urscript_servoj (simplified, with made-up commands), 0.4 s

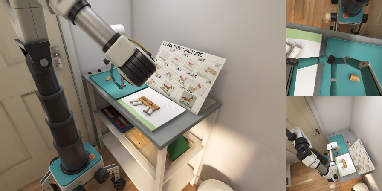R joints 24 48 -65 136 42 -98 12, 328 -150 68, 0 1 -100, 47 88 1, 9, tips 0 -23 199, 5 1 200, -4 1 200. Torso joints 545. Base. Camera -180 -805 532, 61 57 -55, 68 -73 0
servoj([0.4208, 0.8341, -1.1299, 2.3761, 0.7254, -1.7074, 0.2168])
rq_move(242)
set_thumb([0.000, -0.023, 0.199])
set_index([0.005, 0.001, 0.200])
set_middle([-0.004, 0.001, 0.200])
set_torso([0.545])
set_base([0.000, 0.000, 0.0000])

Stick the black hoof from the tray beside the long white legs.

servoj([0.1903, 0.9447, -0.8990, 2.4228, 0.6998, -1.6724, 0.9690])
rq_move(255)
set_thumb([0.000, -0.021, 0.198])
set_index([-0.002, -0.001, 0.198])
set_middle([0.003, -0.002, 0.197])
set_base([0.000, 0.000, 0.0001])
